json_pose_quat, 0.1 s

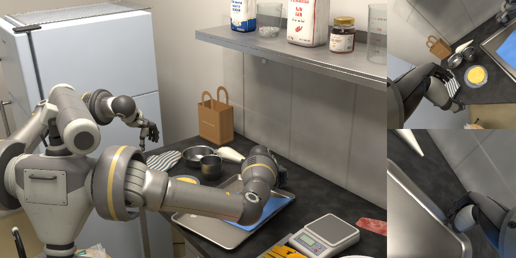R 652 -554 22, -1 -9 -100, 89 -45 4, 2, tips 13 29 103, 18 44 105, 5 44 105, -10 42 101, -24 41 92. L 524 -122 238, 3 4 -100, -95 32 -2, 59, tips 13 -4 104, 17 -76 105, 3 -75 105, -10 -75 102, -23 -76 91. Camera -757 -597 886, 89 22 -41, 21 -98 -5
{"right": {"position": [0.652, -0.554, 0.022], "rotation": [0.038, 0.852, 0.522, -0.028], "gripper": 0.002, "thumb": [0.013, 0.029, 0.103], "index": [0.018, 0.044, 0.105], "middle": [0.005, 0.044, 0.105], "ring": [-0.010, 0.042, 0.101], "little": [-0.024, 0.041, 0.092]}, "left": {"position": [0.524, -0.122, 0.238], "rotation": [0.026, -0.584, 0.811, 0.007], "gripper": 0.059, "thumb": [0.013, -0.004, 0.104], "index": [0.017, -0.076, 0.105], "middle": [0.003, -0.075, 0.105], "ring": [-0.010, -0.075, 0.102], "little": [-0.023, -0.076, 0.091]}}

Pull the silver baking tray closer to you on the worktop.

{"right": {"position": [0.642, -0.520, 0.021], "rotation": [0.039, 0.836, 0.547, -0.027], "gripper": 0.000, "thumb": [0.016, 0.055, 0.091], "index": [0.016, 0.027, 0.096], "middle": [0.004, 0.036, 0.101], "ring": [-0.010, 0.040, 0.100]}, "left": {"position": [0.508, -0.131, 0.226], "rotation": [0.032, -0.559, 0.828, 0.007], "gripper": 0.051, "thumb": [0.013, -0.009, 0.104], "index": [0.017, -0.071, 0.105], "middle": [0.004, -0.070, 0.105], "ring": [-0.010, -0.071, 0.102], "little": [-0.023, -0.072, 0.091]}}
